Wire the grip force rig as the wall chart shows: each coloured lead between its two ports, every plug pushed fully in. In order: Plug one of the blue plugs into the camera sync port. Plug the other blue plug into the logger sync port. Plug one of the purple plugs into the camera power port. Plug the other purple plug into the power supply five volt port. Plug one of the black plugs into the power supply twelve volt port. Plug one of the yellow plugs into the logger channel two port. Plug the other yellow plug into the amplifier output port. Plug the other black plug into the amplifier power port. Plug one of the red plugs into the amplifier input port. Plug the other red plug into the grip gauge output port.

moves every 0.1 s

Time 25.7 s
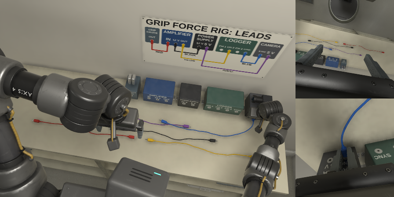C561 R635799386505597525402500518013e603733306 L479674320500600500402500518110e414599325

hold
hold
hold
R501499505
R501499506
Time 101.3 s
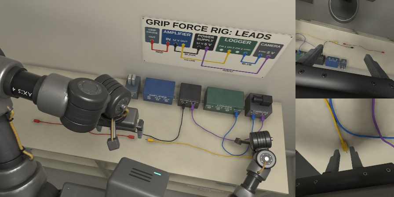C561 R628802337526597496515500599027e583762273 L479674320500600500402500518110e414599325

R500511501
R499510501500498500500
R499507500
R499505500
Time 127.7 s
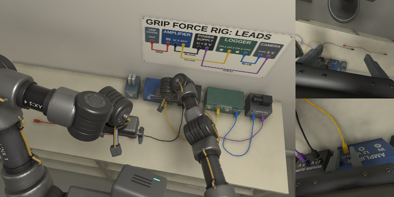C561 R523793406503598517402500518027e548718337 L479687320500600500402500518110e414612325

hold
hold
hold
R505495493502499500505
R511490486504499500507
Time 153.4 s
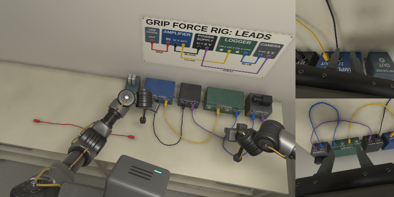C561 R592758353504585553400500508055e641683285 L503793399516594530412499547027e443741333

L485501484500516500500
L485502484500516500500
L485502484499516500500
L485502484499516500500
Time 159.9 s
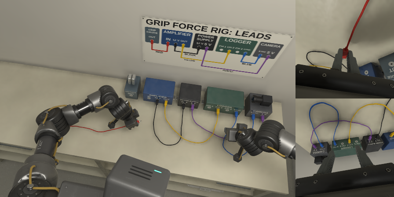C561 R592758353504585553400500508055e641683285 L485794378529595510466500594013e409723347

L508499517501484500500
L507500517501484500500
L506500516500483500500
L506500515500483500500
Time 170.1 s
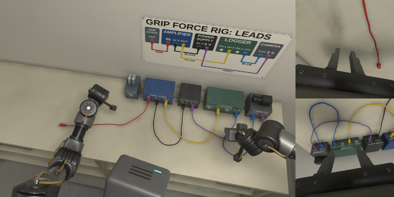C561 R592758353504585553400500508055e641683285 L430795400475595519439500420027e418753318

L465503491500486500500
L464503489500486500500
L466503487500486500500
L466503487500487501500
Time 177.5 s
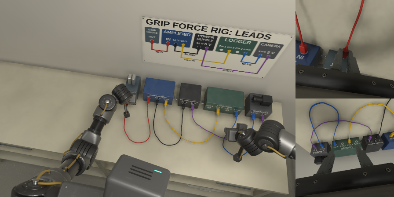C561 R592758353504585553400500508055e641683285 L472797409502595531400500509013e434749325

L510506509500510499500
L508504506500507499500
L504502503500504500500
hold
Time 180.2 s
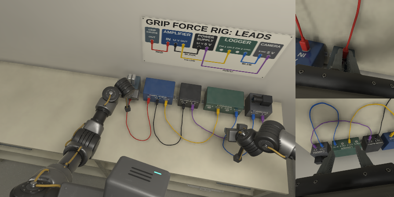C561 R592758353504585553400500508055e641683285 L476799416505596529402500518013e437741334

hold
hold
L500499506
L500499504
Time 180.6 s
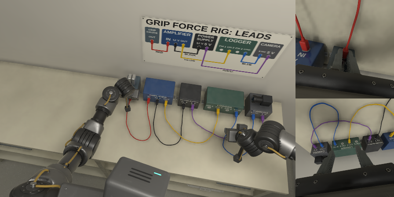C561 R592758353504585553400500508055e641683285 L476799416505596529402500518013e438741334

L500499502
L500499500
L499499498
L499499496
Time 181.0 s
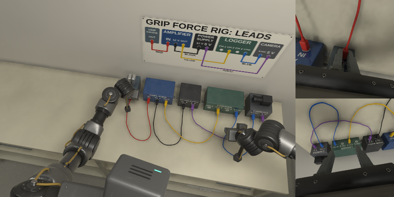C561 R592758354504585553400500508055e641683285 L476799416505595530402500518013e437742332

hold
hold
hold
L499499496500500500520
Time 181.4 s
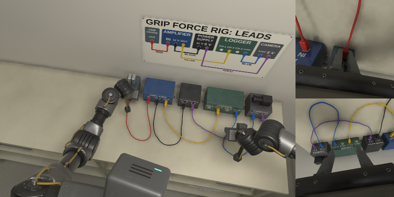C561 R592758354504585553400500508055e641683285 L476799416506595531402500518013e436743332

hold
hold
hold
L500499498
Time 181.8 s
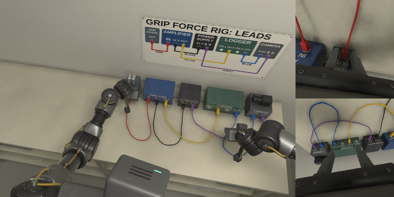C561 R592758353504585553400500508055e641683285 L475798415506595531402500518033e436743331

hold
L500498500
L500492499
L500487498
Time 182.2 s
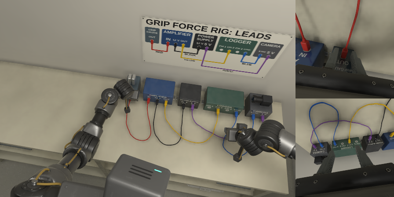C561 R592758354504585553400500508055e641683285 L475797415506595531402500518033e436743331

L499485498
L499488499
hold
hold
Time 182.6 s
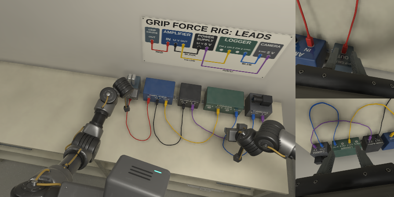C561 R592758353504585553400500508055e641683285 L475793415506595531402500518033e437744330

hold
hold
R499499500500500500540 L498494494501501500515
R500500500500500500540 L497488487503501500534
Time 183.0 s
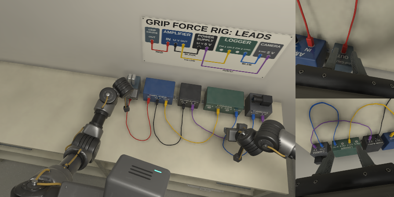C561 R592758354504585553400500508066e641683285 L475792414506595531402500519041e437744330

R500500500500500500540 L495482479505501499500
R500500499500500500537 L492480474506501499533
L490479471507502499500
L490479470507503499517
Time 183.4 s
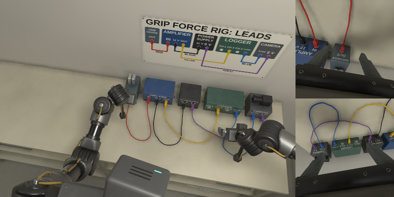C561 R592758353504585553400500508110e641683285 L472784404508592539402500520089e436752319

L489480470507503499500
L489481470507503498510
L489482469507503498500
L490483469507503498504
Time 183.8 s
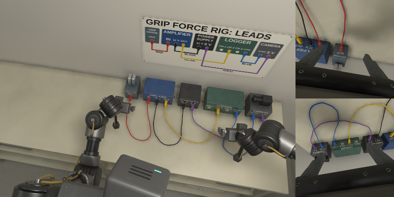C561 R592758353504585553400500508110e641683285 L468776392512587547403500524108e438759304

L491485471507503499500
L492488474506503499500e515507469
L494492480504502499500
L495495486503501499500
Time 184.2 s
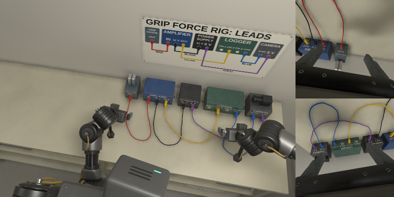C561 R592758353504585553400500508110e641683285 L465772383515583553404500528108e444762292

L497498492
hold
hold
hold
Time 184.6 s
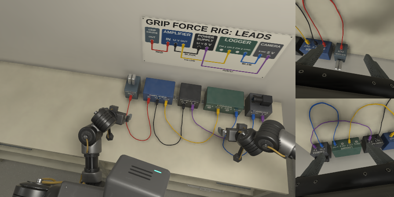C561 R592758353504585553400500508110e641683285 L464772382515583554404500528108e445762289

hold
hold
hold
hold
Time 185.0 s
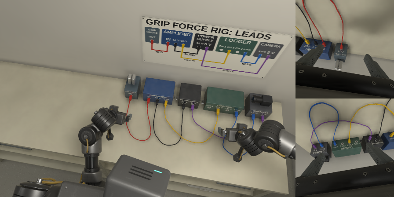C561 R592758353504585553400500508110e641683285 L465772382515583554404500528108e445762289

hold
hold
hold
hold
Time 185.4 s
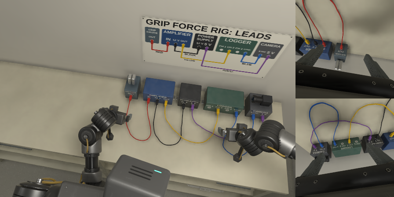C561 R592758353504585553400500508110e641683285 L465772382515583554404500528108e445762289

done
